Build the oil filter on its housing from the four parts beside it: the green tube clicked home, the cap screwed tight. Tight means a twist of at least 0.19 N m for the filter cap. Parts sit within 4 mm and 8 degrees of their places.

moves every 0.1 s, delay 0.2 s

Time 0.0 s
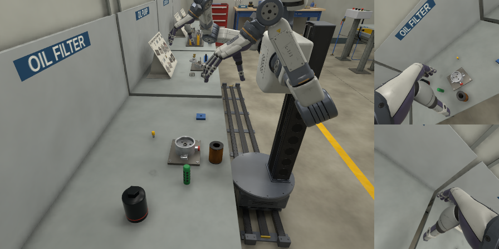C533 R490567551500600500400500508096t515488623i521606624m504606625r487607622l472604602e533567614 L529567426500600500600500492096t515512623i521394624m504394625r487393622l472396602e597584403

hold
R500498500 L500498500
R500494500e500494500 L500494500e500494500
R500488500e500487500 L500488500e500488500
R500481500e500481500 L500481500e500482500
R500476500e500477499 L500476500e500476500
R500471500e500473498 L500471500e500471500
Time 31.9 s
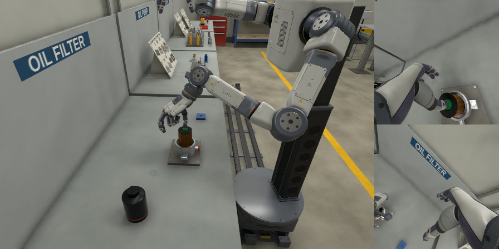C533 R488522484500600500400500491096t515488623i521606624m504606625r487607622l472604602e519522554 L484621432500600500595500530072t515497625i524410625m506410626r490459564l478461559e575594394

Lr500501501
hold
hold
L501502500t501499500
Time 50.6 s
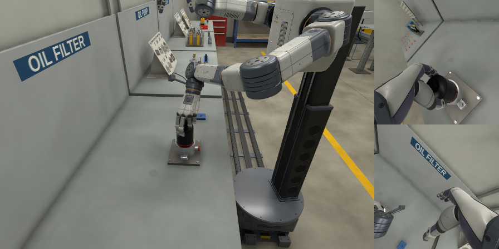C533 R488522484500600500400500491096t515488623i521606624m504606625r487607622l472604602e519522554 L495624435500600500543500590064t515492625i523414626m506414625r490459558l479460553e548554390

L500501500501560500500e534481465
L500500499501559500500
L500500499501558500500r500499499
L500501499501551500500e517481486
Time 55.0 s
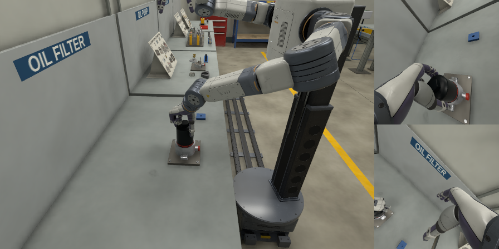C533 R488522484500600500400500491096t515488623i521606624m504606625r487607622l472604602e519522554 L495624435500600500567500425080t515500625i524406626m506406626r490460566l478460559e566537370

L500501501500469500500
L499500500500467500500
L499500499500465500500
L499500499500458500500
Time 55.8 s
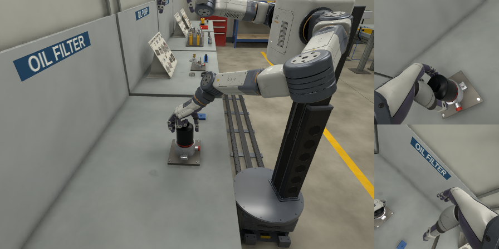C533 R488522484500600500400500491096t515488623i521606624m504606625r487607622l472604602e519522554 L495624435500600501599500515080t515500625i524406626m506406626r490460566l478460559e563549374

L500501501499441499500t500499500i500501500m500502500e467518538
L500501501499440499500t500498500i500499500
L500500501499440499500t500500499i500500499e474519540
L501501501499450499500t500497500i500503500m500505500e481513532
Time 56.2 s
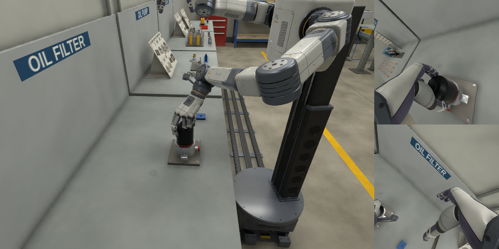C533 R488522484500600500400500491096t515488623i521606624m504606625r487607622l472604602e519522554 L495624435500600501558500581078t515500625i524407626m506407626r490460566l478460559e551557388

L501501501500463499500t500494500i500506500m500508500e485502523
L501501501500480499500t500488500i500512500m500511500
L500501500500494499500m500505500
Lt500499500i500498500m500501499
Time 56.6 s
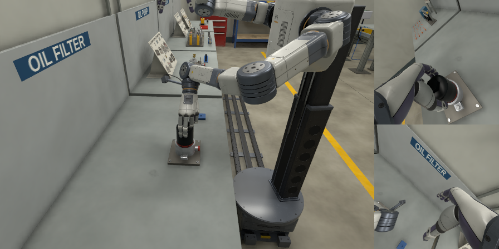C533 R487522484500600500400500491096t515488623i521606624m504606625r487607622l472604602e519522554 L495624435500600500501500600069t515496625i524411626m506412626r490460566l478460559e545559397

Lt500493500i499499500m500504499r500499498l501500498
Lt500486500i499503501m500507499r500500497
Lt500485500i499506500m500508499l501500497
Lt500484499i500509500m500512499r500500497
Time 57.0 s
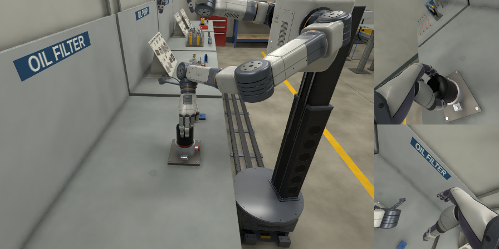C533 R488522484500600500400500491096t515488623i521606624m504606625r487607622l472604602e519522554 L495624435500600500499500600066t516493625i523412626m506413625r490460565l479460558e545559398

L500500500500504500500r500500497l500500498
L500500500500513500500l500500498e502493493
L500500500500526501500t500484499r500500497l500500498
L500500500500542501500l500499498
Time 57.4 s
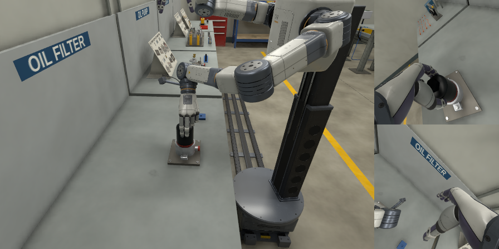C533 R488522484500600500400500491096t515488623i521606624m504606625r487607622l472604602e519522554 L495624435500600500502500600064t515492625i524414626m506414625r490460561l479460556e545559397

L500500500500554500500e520481466
L500500500500559500500i499507500r500499497l500499498
L500501500500561500500e530480462
L500501500500561500500
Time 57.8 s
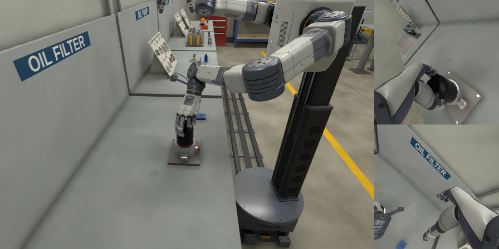C533 R488522484500600500400500491096t515488623i521606624m504606625r487607622l472604602e519522554 L495624435500600500557500582064t515492625i524414626m506414626r490460559l479459553e552552385

L500500500500560500500t501483499m500510499r500499499l500499499e533479467
L500501500501558500500
L500501499501555500500
L500501499501545500500t500483499r499499499l500500499e511479490
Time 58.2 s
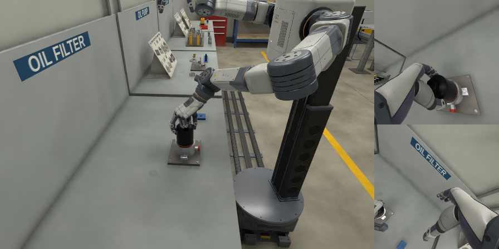C533 R488522484500600500400500491096t515488623i521606624m504606625r487607622l472604602e519522554 L495624435501600499599500513064t515493625i523414626m506414626r490459557l478459552e564544373

L500501500501536500500
Re500500499 L500501500501531500500e492472504
L500501500501529500500
L499501499500525500500e486476511
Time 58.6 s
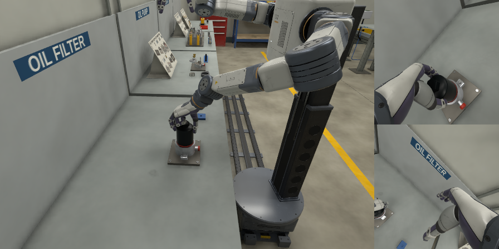C533 R488522484500600500400500491096t515488623i521606624m504606625r487607622l472604602e519522554 L495624435500600500590500456064t515492625i523414626m505414626r490458556l478458551e566536371

L499501499500522500500e495494504
L499501500500521500500
Re500500500 L499501500500521500500e507528494
L499501500500521500500
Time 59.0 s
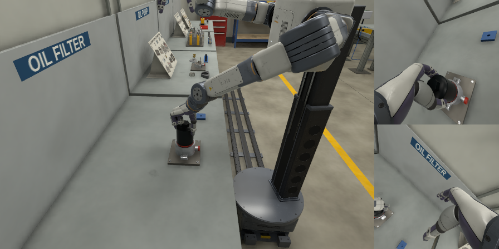C533 R488522484500600500400500491096t515488623i521606624m504606625r487607622l472604602e519522554 L495624435500600500571500429064t516493625i523414626m505415626r490458556l478458551e563532373

L499501499500524500500
L499501500500533499500
L500501500500542499500t497482498m501509498r500499500
L500501500500550500500
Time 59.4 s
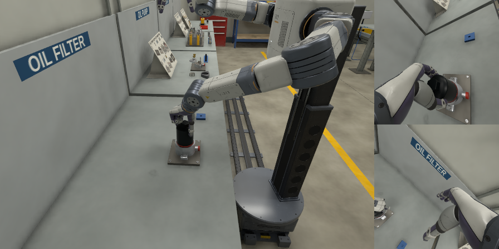C533 R488522484500600500400500491096t515488623i521606624m504606625r487607622l472604602e519522554 L495624435500600500546500411064t517493625i523414626m506415626r490458556l478458551e564542372

L499501500500556500500e468515531
L499501500500560500500
L499501501500561499500e459505546
L499501501499562499500
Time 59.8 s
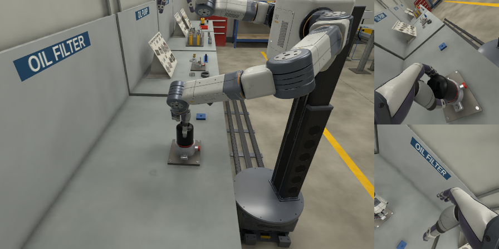C533 R488522484500600500400500491096t515488623i521606624m504606625r487607622l472604602e519522554 L495624435499600500489500401064t515492624i524414626m506414625r490457556l478458551e557547379

L499500501499561499500
L499500500499561500500e472498545
L500500500499561500500
L500500500498553500500
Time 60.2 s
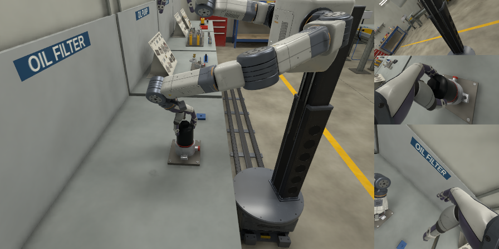C533 R488522484500600500400500491096t515488623i521606624m504606625r487607622l472604602e519522554 L495624435500600501415500448064t515492624i524414626m506414625r490457556l478458551e541549400

L500500501498539499500t499485499i499506500m500509499
L500499501499523500500t499493500i500503500m500504500e493495511
L500499500499510500500t500501500i500499500m500499500
L500499500499496500500t499503500i500497500m500497500
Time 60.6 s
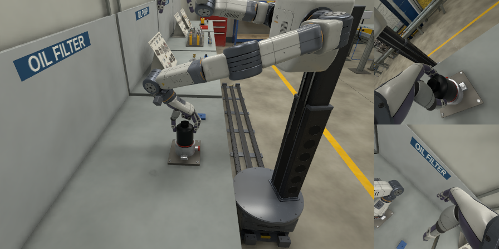C533 R488522484500600500400500491096t515488623i521606624m504606625r487607622l472604602e519522554 L495624435500600501400500509064t515492624i524414626m506414625r490457556l478458551e536547408

L500499500499484500500t500504500i500495500m500496500
L500500500500467500500t500508500i500492500m500493500r500501502l500501501
L500500499500452500500t500506500i500495500m500495500r500502506l501502506e511505477
L500501499500443500500i500498500r500501504l500501504
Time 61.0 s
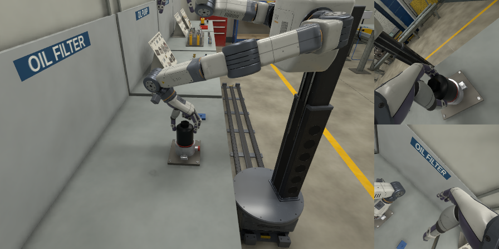C533 R488522484500600500400500491096t515488623i521606624m504606625r487607622l472604602e519522554 L495624435500600500400500500071t515496624i524409626m506410625r490457556l478458551e537548406

L500500499500439500500r500503504l501501503
L501500499500438500500r500502504l501502503e531500453
L501499499500438500500t500499500l501502503
L501499500501438500500e538494454
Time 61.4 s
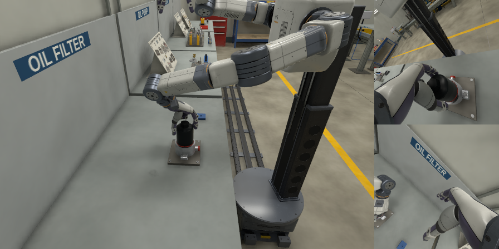C533 R487522484500600500400500491096t515488623i521606624m504606625r487607622l472604602e519522554 L495624435500600500428500431080t515501624i524406626m506406625r490460561l478460555e546549392

L501499500501439501500r500499502l500500501
L501499500501443501500l500499501e536487465
L501499500501449501500
L500500500501455501500l500499501e517477484
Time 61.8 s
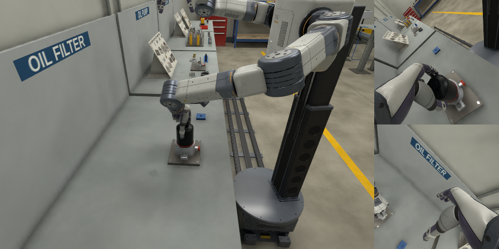C533 R488522484500600500400500491096t515488623i521606624m504606625r487607622l472604602e519522554 L495624435500600499502499400079t515500624i524406626m506406625r490460565l479462558e560546376

L500500501500464501500
L500500501500471501500
L501500501500476500500
L501500500501477500500e496482503
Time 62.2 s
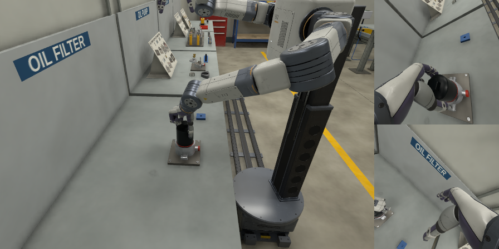C533 R488522484500600500400500491096t515488623i521606624m504606625r487607622l472604602e519522554 L495624435500600499556500417079t515500624i524406626m506406625r490460566l478461559e565537372

L501500501501478500500e501496499
Re500501500 L501500502500475499500e509515494
L500501500500470499500e514529491
L499500499500467501500
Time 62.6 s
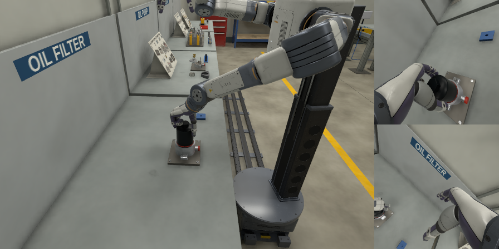C533 R488522484500600500400500491096t515488623i521606624m504606625r487607622l472604602e519522554 L495624435500600500578500438079t515500624i524406626m506406625r490460566l478461559e566535371

L498499498500463501500
L498499499499455501500
L499500500499445500500
L499500501500440500500e472521525
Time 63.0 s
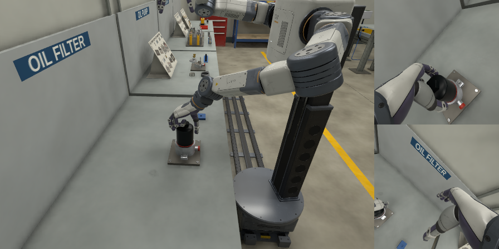C533 R488522484500600500400500491096t515488623i521606624m504606625r487607622l472604602e519522554 L495624435501600500598500480079t515500624i524406626m506406625r490460566l478461559e567545370

L499500501500438500500
L499500501499439500500e464518538
L500501501499440499500
L500500501499439499500t500494501i499501500m500503500e469519542
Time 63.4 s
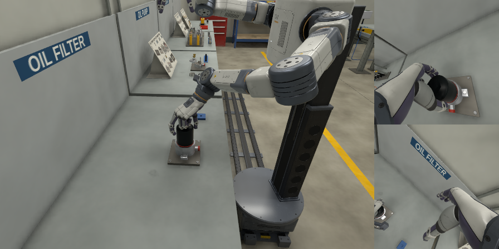C533 R488522484500600500400500491096t515488623i521606624m504606625r487607622l472604602e519522554 L495624435500600501583500556079t515500624i524406626m506406625r490460566l478461559e556554381

L501501501499441499500t500495500i500503500m500505500
L501501501499453499500e481511531
L501501501500467499500t500492500i500509500m500510500e485499522
L500500500500484499500t500492500i500510500m500505500
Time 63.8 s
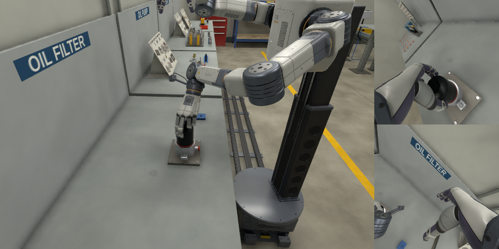C533 R488522484500600500400500491096t515488623i521606624m504606625r487607622l472604602e519522554 L494624435499600501527500596074t515496625i524407626m506409625r490460566l478461559e548560392

L500501500500496499500t500501500i500510500m500501500
Lt500497500i500497500m500502500
Lt501489500i499499500m500506499r500500498l501500498
L500501501500501500500t501481499i499502500m500509499r500500497
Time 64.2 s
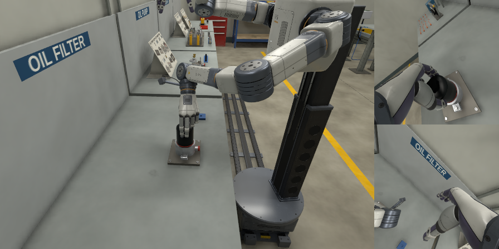C533 R488522484500600500400500491096t515488623i521606624m504606625r487607622l472604602e519522554 L495624435500600500498500600066t515495625i524414626m506413626r490460566l478461559e545559398

Li499506500l501499497
Lt500483499i500507500m500511499r500500497
L500500499500506500500t500479498i499510500m500513498r500500497l501500498
L500500499500515500500t500478498m500514498l500500498
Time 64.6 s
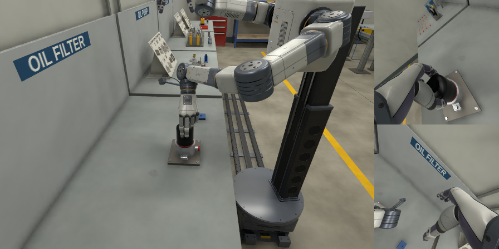C533 R488522484500600500400500491096t515488623i521606624m504606625r487607622l472604602e519522554 L495624435500600500499500600064t516492625i524413626m506413626r490460563l479460557e545559398

L500500499500530500500t500476497i499510499r500500497l500500498
L500500499500544500500l500500498e514484473
L500500499500554500500
L500500499500557500500r500499498l500499498e525479463
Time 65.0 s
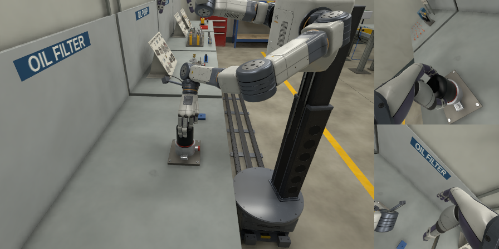C533 R488522484500600500400500491096t515488623i521606624m504606625r487607622l472604602e519522554 L495625435500600500526500597063t515492625i523414626m506414626r490460560l479460554e548556392

L500500499500557500500
L500500499500557501500e532480464
L500500499501558501500r500499499l500499499
L500500499501558500500
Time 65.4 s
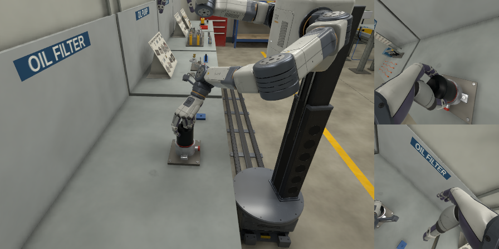C533 R488522484500600500400500491096t515488623i521606624m504606625r487607622l472604602e519522554 L495625435501600500585499552063t515492625i524414625m507414625r490459558l478459552e558549378

L499500499501554500500e522480481
L499500499501547501500r499499499
L500500500501542500500
Re500501500 L499500500501535500500e493472503
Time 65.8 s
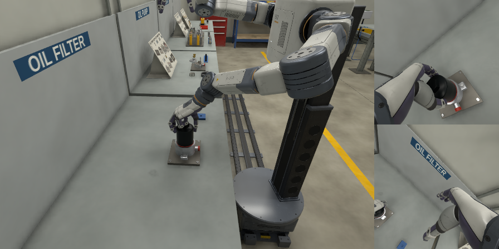C533 R488522484500600500400500491096t515488623i521606624m504606625r487607622l472604602e519522554 L495625435501600499599499488063t516492625i524414625m507414625r490458557l478458551e566543371

L499500500501527500500
L499500499500522501500
L498500499500520501500
L498500500500520500500e500511499
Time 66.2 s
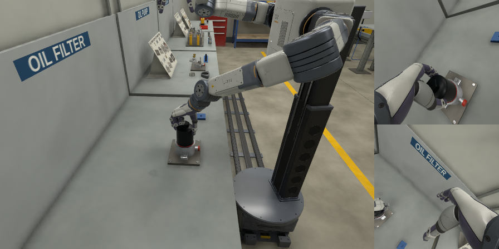C533 R488522484500600500400500491096t515488623i521606624m504606625r487607622l472604602e519522554 L495625435500600500580500440063t515492625i524414625m506414625r490458556l478458551e564532372

L498500500500523500500
L498500500500529500500e506539497
L499500500501535500500
L499500500501541500500t498475497i500508500r500499499
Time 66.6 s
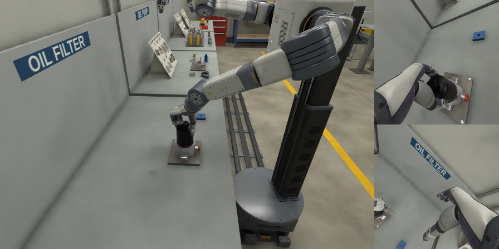C533 R488522484500600500400500491096t515488623i521606624m504606625r487607622l472604602e519522554 L495625435500600499559499419063t516492625i524414625m507414625r490458556l478458551e565539372

L499501500500548500500
L498501500500554500500
L499501500500557500500e463513536
L499501501500558499500
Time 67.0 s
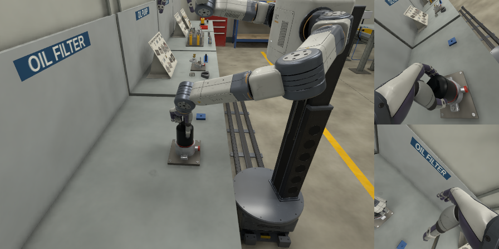C533 R488522484500600500400500491096t515488623i521606624m504606625r487607622l472604602e519522554 L495625435499600500506500400063t517492625i524414625m507414625r490457556l478458551e559549378

L499500501500558499500e462502545
L499500501499554499500
L499500501499543499500t497476497i499509500
L500500501499532499500
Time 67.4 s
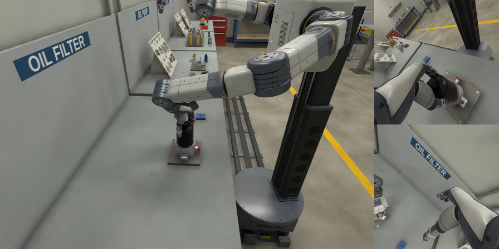C533 R488522484500600500400500491096t515488623i521606624m504606625r487607622l472604602e519522553 L495625435499600501434500425063t516492625i525414625m507414626r490457556l478458551e545550393

L500500500499527500500
L499500501499525500500e490497518
L499500501499524500500
L499500500499524500500
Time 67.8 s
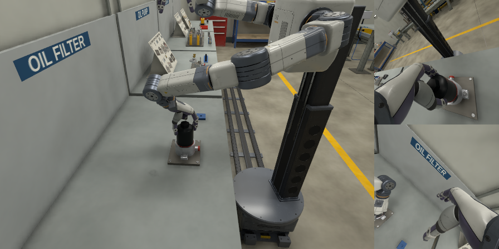C533 R488522484500600500400500491096t515488623i521606624m504606625r487607622l472604602e519522554 L495625435499600501409500459063t517492625i524414625m506414626r490457556l478458551e540550401

L500500500499524500500
L500500500499522500500t494476497
L500500500499514500500
Lt493477497i500511500
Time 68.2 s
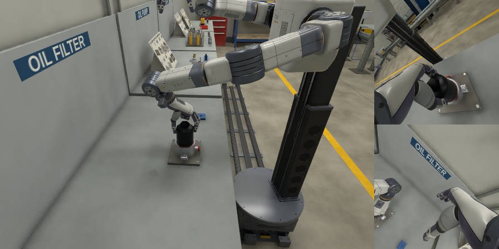C533 R488522484500600500400500491096t515488623i521606624m504606625r487607622l472604602e519522554 L495625435500600501401500489063t518492625i524413625m506414626r490457556l478458551e538550406

hold
Lt491477497
Lt494480498i500510500m501511498
L500500499500499500500t496491499i500504500m501505499
L500499499500496500500t500501500i500499500m500499500e499497499
